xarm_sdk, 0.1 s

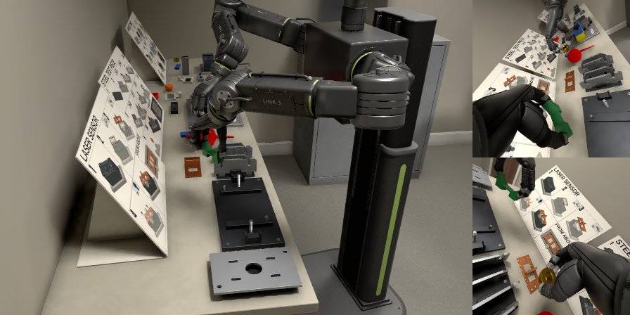R 440 -88 157, 0 0 -100, 94 34 0, 27, tips 13 19 104, 18 58 105, 3 59 105, -10 53 102, -23 54 92. L 485 153 166, -1 0 -100, -42 91 0, 56, tips 13 -7 105, 17 -76 106, 3 -76 105, -11 -73 102, -23 -75 92. Base. Camera 697 1082 644, -25 -85 -47, -96 28 0
right.set_servo_cartesian([439.7, -88.5, 157.2, -179.8, 0.2, 109.7])
right.set_gripper_position(281)
right.move_thumb(12.6, 19.5, 104.0)
right.move_index(17.6, 58.2, 105.4)
right.move_middle(3.0, 59.2, 105.1)
right.move_ring(-10.1, 52.9, 102.0)
right.move_little(-23.3, 54.3, 91.8)
left.set_servo_cartesian([485.4, 152.7, 165.8, 180.0, -0.4, -155.4])
left.set_gripper_position(596)
left.move_thumb(13.0, -7.0, 104.8)
left.move_index(17.3, -75.9, 105.8)
left.move_middle(2.9, -76.3, 105.0)
left.move_ring(-10.5, -73.2, 102.5)
left.move_little(-23.3, -75.0, 91.7)
base.move(0.0, 0.0, 0.0)

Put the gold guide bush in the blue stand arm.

right.set_servo_cartesian([439.4, -88.8, 157.4, -179.9, 0.1, 109.7])
right.set_gripper_position(125)
right.move_thumb(13.2, 36.4, 99.9)
right.move_index(16.9, 47.2, 102.5)
right.move_middle(3.5, 53.3, 103.2)
right.move_ring(-10.1, 53.6, 102.1)
right.move_little(-23.3, 54.2, 91.8)
left.set_servo_cartesian([485.2, 152.3, 166.1, 179.9, -0.3, -155.4])
left.set_gripper_position(437)
left.move_thumb(14.5, -33.0, 100.8)
left.move_index(16.9, -60.2, 105.1)
left.move_middle(3.2, -65.6, 104.1)
left.move_ring(-10.6, -73.5, 102.5)
left.move_little(-23.3, -75.0, 92.0)
base.move(-12.7, -55.9, -0.5)
